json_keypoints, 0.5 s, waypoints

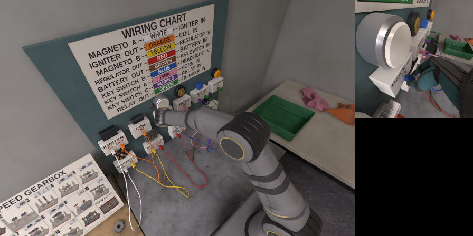R 636 -31 241, 59 11 -80, 0 -99 -14, 1, tips 12 31 104, 13 51 105, 6 37 53. Base. Camera 124 252 800, 60 -40 -69, -62 -78 -8
{"arm": {"points": [565.1, -44.6, 336.3, 636.3, -20.6, 242.1, 636.3, -41.3, 239.2], "thumb": [12.2, 31.0, 103.7], "index": [12.9, 51.4, 105.4], "middle": [5.6, 37.4, 52.8]}, "base": [0.0, 0.0, 0.000]}

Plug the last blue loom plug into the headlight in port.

{"arm": {"points": [519.6, -48.6, 369.3, 591.0, -20.3, 275.9, 591.1, -49.0, 271.8], "thumb": [12.2, 23.4, 103.9], "index": [13.3, 57.2, 105.6], "middle": [5.6, 37.4, 54.8]}, "base": [0.3, 0.1, 0.000]}
